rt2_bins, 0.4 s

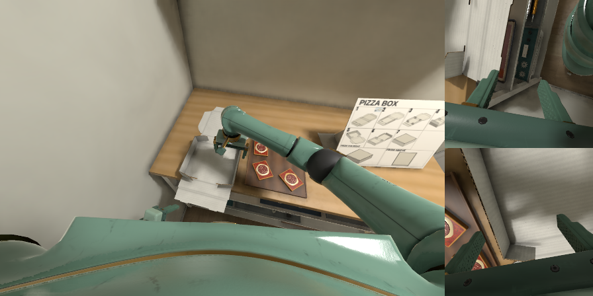R 439 -12 956, 0 0 -100, 19 98 0, 110. L 176 191 916, 46 -31 -83, -83 17 -53, 60. Base. Camera 96 4 1512, 55 3 -83, 5 -100 0

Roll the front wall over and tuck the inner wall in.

0 128 128 128 128 128 128 0 127 129 118 128 128 128 115 128 128 128
